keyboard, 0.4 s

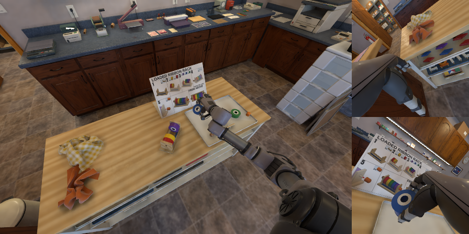R 153 634 567, -22 89 39, -15 -43 89, 64, tips 16 3 127, 24 84 126, 5 80 125, -20 145 97, -44 122 86. L -426 721 -200, 0 100 0, 67 0 -74, 96, tips 15 12 123, 26 -105 124, 5 -106 125, -16 -106 122, -40 -102 103. Base. Head -42 52. Camera 786, 0 79 61, 100 0 0

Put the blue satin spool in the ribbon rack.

R> a35 r7 s30 i4 q10 l12 x14
